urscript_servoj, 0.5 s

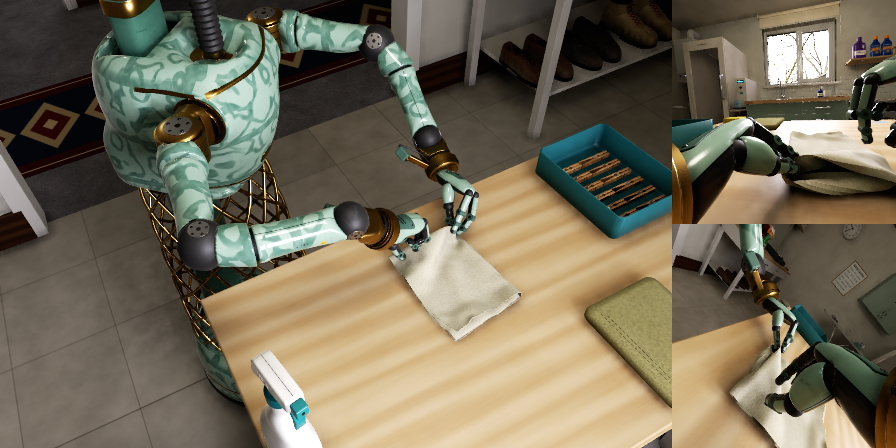R joints 89 61 90 96 -78 -44 -19, 464 -174 834, 10 11 -99, 65 74 15, 8, tips 13 23 105, 13 51 106, 5 37 62. L joints 93 6 39 65 -76 29 60, 525 -78 806, 5 -81 -59, -90 22 -38, 0, tips 14 -34 106, 22 -43 106, 3 -40 106. Torso joints 566. Camera 591 -831 1626, -25 63 -73, 95 31 -6
servoj([1.5498, 1.0641, 1.5660, 1.6798, -1.3532, -0.7764, -0.3356]) # right
rq_move(229) # right
set_thumb([0.013, 0.023, 0.105]) # right
set_index([0.013, 0.051, 0.106]) # right
set_middle([0.005, 0.037, 0.062]) # right
servoj([1.6274, 0.1079, 0.6886, 1.1301, -1.3257, 0.5092, 1.0396]) # left
rq_move(255) # left
set_thumb([0.014, -0.034, 0.106]) # left
set_index([0.022, -0.043, 0.106]) # left
set_middle([0.003, -0.040, 0.106]) # left
set_torso([0.566])

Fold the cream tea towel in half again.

servoj([1.5130, 1.0769, 1.5194, 1.7466, -1.4172, -0.6934, -0.2817]) # right
rq_move(255) # right
set_thumb([0.013, 0.032, 0.105]) # right
set_index([0.014, 0.042, 0.105]) # right
servoj([1.6270, 0.1073, 0.6885, 1.1292, -1.3256, 0.5087, 1.0398]) # left
set_thumb([0.014, -0.051, 0.100]) # left
set_index([0.018, -0.035, 0.103]) # left
set_middle([0.004, -0.033, 0.102]) # left
